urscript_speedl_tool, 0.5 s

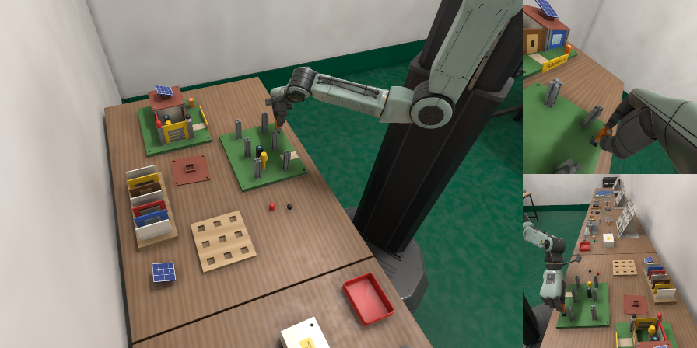R 70 792 955, 0 100 1, -28 -1 96, 5, tips 20 39 149, 22 73 150, 8 54 76, -13 52 68. Base. Camera 1675, 1 75 66, 100 -1 0

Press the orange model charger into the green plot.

speedl(in_tool([-0.001, -0.001, 0.019, -0.01, 0.00, 0.00]), a=5)
rq_move(255)
set_thumb([0.000, 0.000, 0.000])
set_index([0.000, 0.000, 0.000])
set_middle([0.000, 0.000, 0.000])
set_ring([0.000, 0.000, 0.000])
set_base([0.000, 0.000, 0.000])
